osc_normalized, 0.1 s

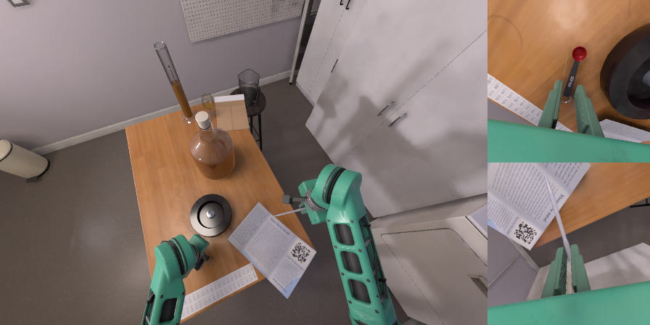R 330 -230 1086, 0 0 -100, 100 2 0, 10. L 271 145 984, 0 0 -100, 70 -72 0, 23. Base. Head -12 64. Camera 260 -13 1677, 43 -9 -90, -21 -98 0

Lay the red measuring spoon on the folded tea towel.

[0.000, 0.000, 0.000, 0.000, 0.000, 0.000, 0.85, 0.010, 0.002, -0.036, 0.005, 0.002, 0.009, 0.56, 0.000, 0.000, 0.000, 0.000, 0.000]
